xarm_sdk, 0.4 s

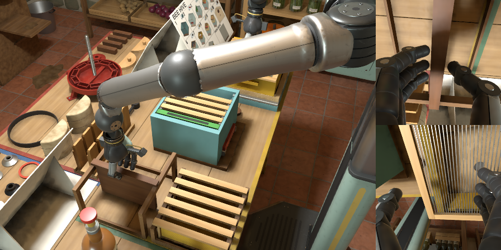R 397 -344 244, 2 18 -98, -9 -98 -18, 110, tips 0 -65 145, 23 63 147, 0 63 147, -23 63 147. L 612 357 168, 0 -6 -100, 1 100 -6, 27, tips 0 23 145, 23 -21 147, 0 -21 146, -23 -22 147. Base. Camera 135 979 1084, 27 -67 -69, -93 -37 -1
right.set_servo_cartesian([396.7, -344.2, 243.7, -169.6, -0.1, -5.3])
right.set_gripper_position(740)
right.move_thumb(0.0, -64.7, 144.9)
right.move_index(23.0, 62.7, 146.8)
right.move_middle(0.0, 62.7, 146.8)
right.move_ring(-23.0, 63.4, 146.9)
left.set_servo_cartesian([612.1, 357.4, 168.2, -176.8, 0.0, 179.3])
left.set_gripper_position(179)
left.move_thumb(0.0, 23.0, 145.0)
left.move_index(23.0, -20.9, 146.5)
left.move_middle(0.0, -21.2, 146.4)
left.move_ring(-23.0, -21.7, 146.7)
base.move(0.0, 0.0, 0.0)

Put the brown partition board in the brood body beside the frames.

right.set_servo_cartesian([396.3, -344.0, 243.9, -169.6, -0.1, -5.3])
right.move_thumb(0.0, -64.8, 145.1)
right.move_index(23.0, 63.1, 146.8)
right.move_middle(0.0, 63.1, 146.8)
right.move_ring(-23.0, 63.3, 147.0)
left.set_servo_cartesian([612.2, 357.2, 159.0, -176.8, 0.1, 179.3])
left.set_gripper_position(33)
left.move_thumb(0.0, 16.4, 145.0)
left.move_index(23.0, -14.2, 146.6)
left.move_middle(0.0, -16.1, 146.4)
left.move_ring(-23.0, -15.0, 146.8)
base.move(-0.1, 0.0, 0.0)
